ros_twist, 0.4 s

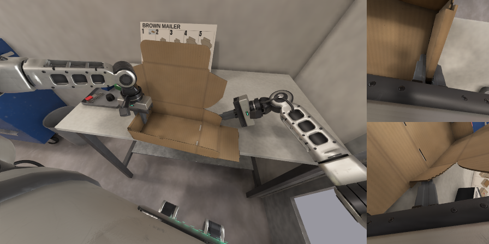R 491 1 892, -12 82 -55, 23 57 79, 0. L 378 309 878, 0 0 -100, -9 100 0, 9. Base. Head 20 50. Camera 112 26 1275, 61 22 -77, 34 -94 0

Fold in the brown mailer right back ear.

right_twist: {linear: {x: -0.072, y: 0.013, z: 0.000}, angular: {x: -0.04, y: -0.26, z: -0.16}}
right_gripper: {position: 0.000}
left_twist: {linear: {x: 0.000, y: 0.000, z: 0.000}, angular: {x: 0.00, y: 0.00, z: 0.00}}
left_gripper: {position: 0.004}
cmd_vel: {linear: {x: 0.000, y: 0.000}, angular: {z: 0.000}}
head: {pan: 0.00, tilt: 0.00}
